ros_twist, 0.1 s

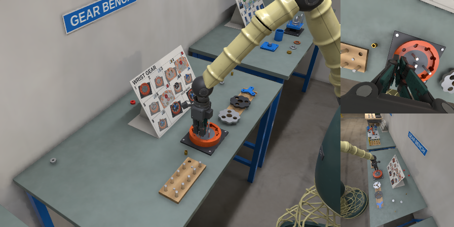R 683 -82 87, 0 0 -100, -36 -93 0, 3. Base. Camera 569 972 1019, 18 -76 -62, -98 -22 -1

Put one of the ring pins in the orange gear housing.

twist: {linear: {x: 0.011, y: 0.003, z: -0.011}, angular: {x: 0.00, y: 0.00, z: 0.00}}
gripper: {position: 0.000}
cmd_vel: {linear: {x: 0.000, y: 0.000}, angular: {z: 0.00}}
